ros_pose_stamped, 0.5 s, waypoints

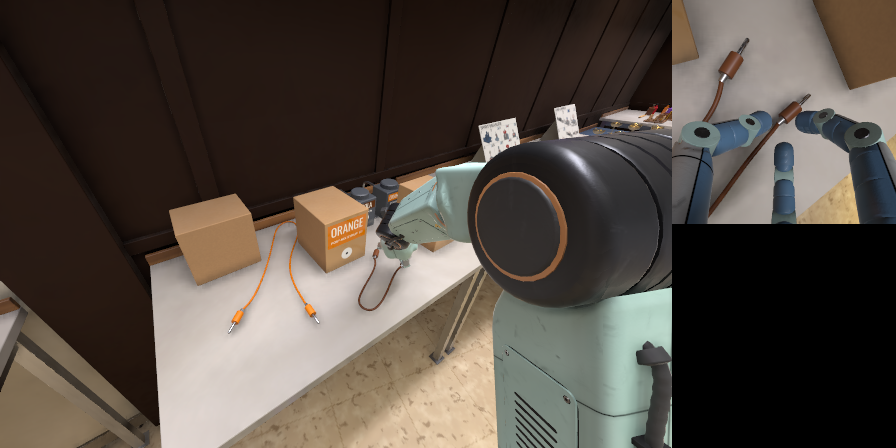R 507 -232 90, 45 -46 -76, -65 -75 7, 24, tips 0 -20 147, 17 10 146, -17 10 146. Base. Camera 63 174 564, 76 -34 -55, -41 -91 0
pose: {position: {x: 0.5070, y: -0.2316, z: 0.0899}, orientation: {x: 0.884, y: -0.317, z: 0.310, w: 0.150}}
gripper: {position: 0.0243}
thumb: {thumb_x: 0.0000, thumb_y: -0.0205, thumb_z: 0.1467}
index: {index_x: 0.0173, index_y: 0.0097, index_z: 0.1463}
middle: {middle_x: -0.0174, middle_y: 0.0100, middle_z: 0.1464}
base: {forward: 0.0000, left: 0.0000, turn_left: 0.000}

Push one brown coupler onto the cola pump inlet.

pose: {position: {x: 0.5181, y: -0.2194, z: 0.0886}, orientation: {x: 0.807, y: -0.476, z: 0.338, w: 0.088}}
gripper: {position: 0.0244}
thumb: {thumb_x: 0.0000, thumb_y: -0.0207, thumb_z: 0.1468}
index: {index_x: 0.0177, index_y: 0.0098, index_z: 0.1465}
middle: {middle_x: -0.0173, middle_y: 0.0105, middle_z: 0.1466}
base: {forward: 0.0000, left: 0.0001, turn_left: 0.000}
